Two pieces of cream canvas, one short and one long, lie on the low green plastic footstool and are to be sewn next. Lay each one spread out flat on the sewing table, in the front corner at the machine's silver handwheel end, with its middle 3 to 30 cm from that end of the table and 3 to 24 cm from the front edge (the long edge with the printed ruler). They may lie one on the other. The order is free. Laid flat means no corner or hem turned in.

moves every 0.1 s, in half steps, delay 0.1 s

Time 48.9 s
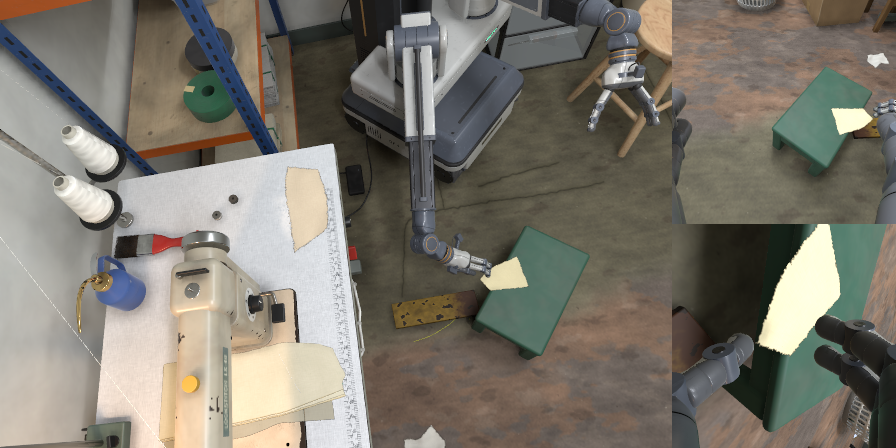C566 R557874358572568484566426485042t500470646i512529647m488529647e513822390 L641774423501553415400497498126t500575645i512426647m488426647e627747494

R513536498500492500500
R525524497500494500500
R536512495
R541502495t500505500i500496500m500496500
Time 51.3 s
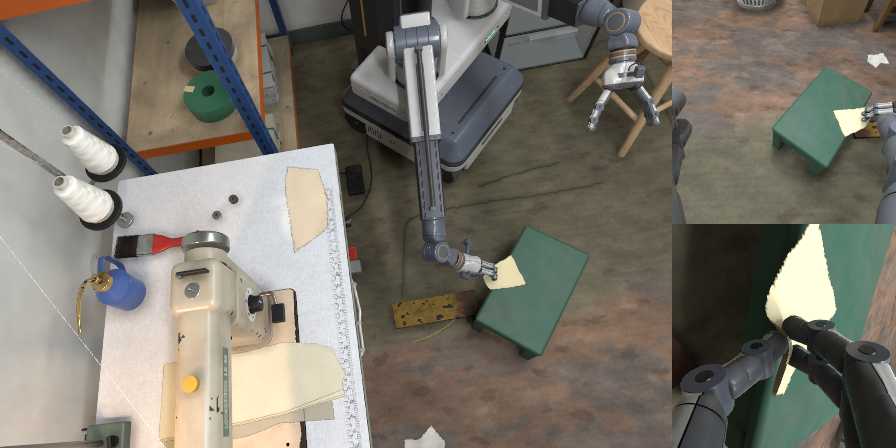C566 R567874356572567486566426487000t500494648i512506649m488507649e521821388 L641774423501553415400497498126t500575645i512426647m488426647e627747494

R484418502500514497500t500515492i500489494m500489494
R482406499499516496500t500516492i500488494m500488494
R482400499499516496500
R482402499499516496500
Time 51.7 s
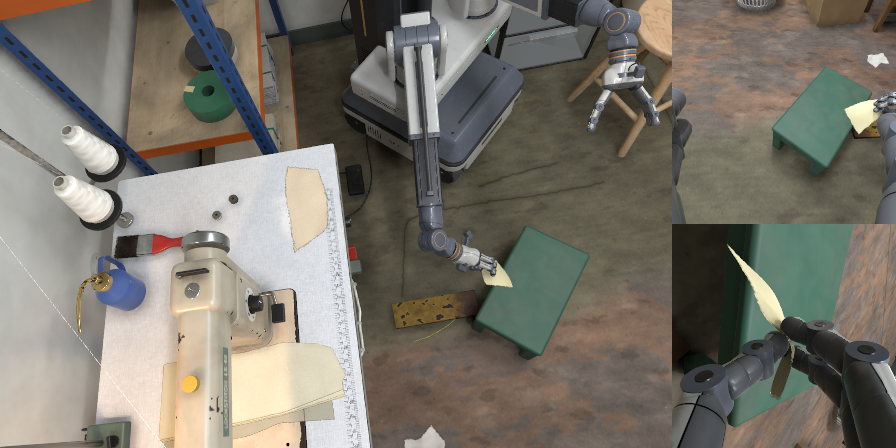C566 R563857356572566478563425481000t500495647i512506648m488507648e518805394 L641774423501553415400497498126t500575645i512426647m488426647e627747494

R484412499498516497500
R487428500498512497500
R493456500499506498500
hold
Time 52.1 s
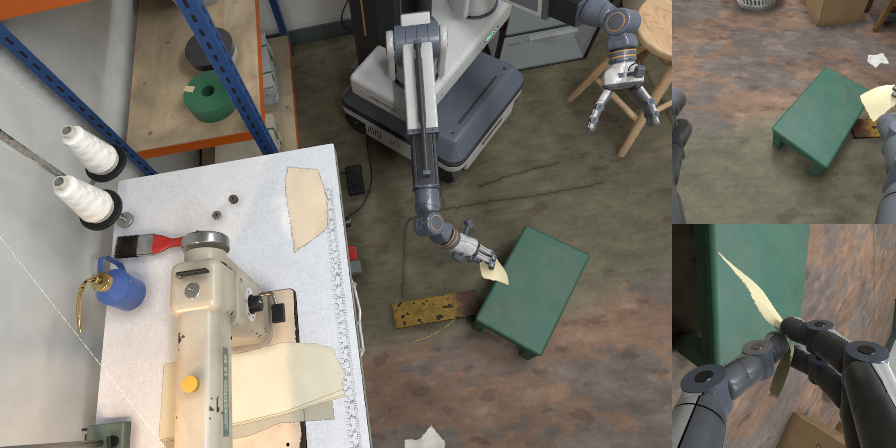C566 R560839355571564470559423475000t500495647i512506648m488507648e517794398 L641774423501553415400497498126t500575645i512426647m488426647e627747494

hold
hold
hold
R492470493499508498500
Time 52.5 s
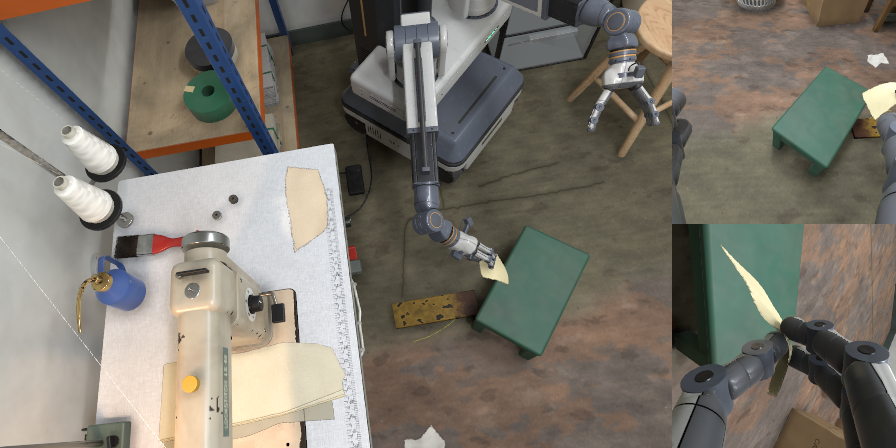C566 R560839355571564470559423475000t500495647i512506648m488507648e517794398 L641774423501553415400497498126t500575645i512426647m488426647e627747494

R485440486499516498500
R480420483500520500500
R477412479500522500500
R472402479499524498500
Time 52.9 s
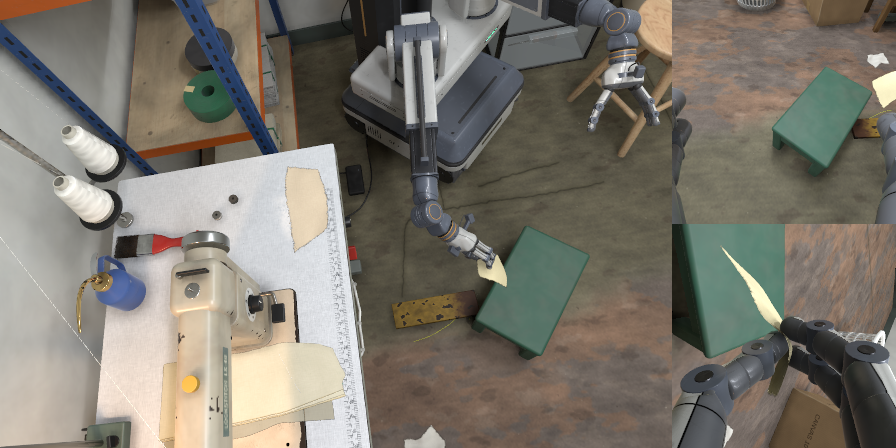C566 R556824351566564460555423467000t500495647i512506648m488507648e516782400 L641774423501553415400497498126t500575645i512426647m488426647e627747494

R469396478498526497500
R469394478499526498500
R467394479499526498500
R463394480499526498500
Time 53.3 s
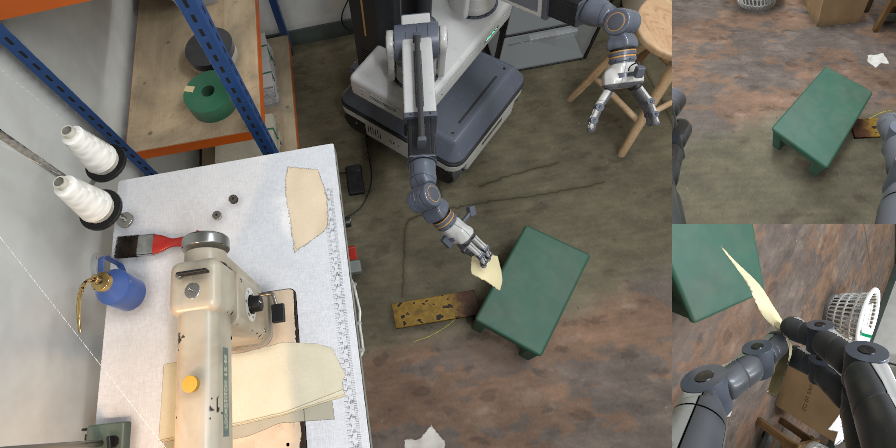C566 R549802346558563448547422458000t500495647i512506648m488507648e514764403 L641774423501553415400497498126t500575645i512426647m488426647e627747494

R461394481497526500500
R460396483497526500500
R459396485499526498500
R459396485499526498500
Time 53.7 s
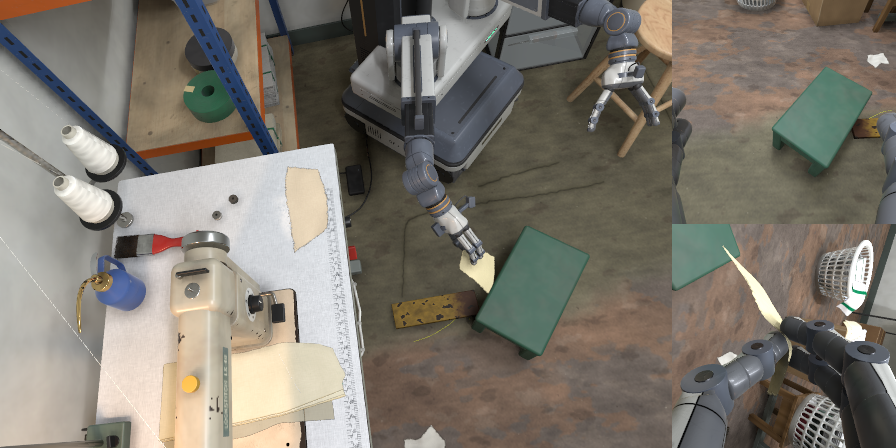C566 R540779342547562437537421450000t500495647i512506648m488507648e512746405 L641774423501553415400497498126t500575645i512426647m488426647e627747494

R459396488497526500500
R457396489497526500500
R454396492497526500500
R452396493497528500500
